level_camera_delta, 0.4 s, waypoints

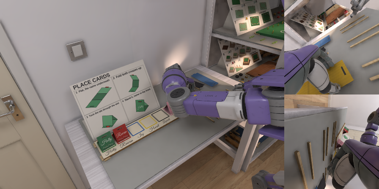R 479 660 902, -53 49 69, -78 4 -62, 0, tips 22 44 81, 18 47 124, 6 44 74, -10 40 66. L 212 677 919, 2 100 1, -76 2 -65, 50, tips 15 -15 124, 21 -79 126, 4 -82 125, -12 -75 121. Base. Camera 1531, -5 58 81, 100 9 0

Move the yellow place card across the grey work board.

R500500500t500500500i500499499m500500501r500500500 L513501482499527500483t501493500i500504500m500504500r500499500 B500500500
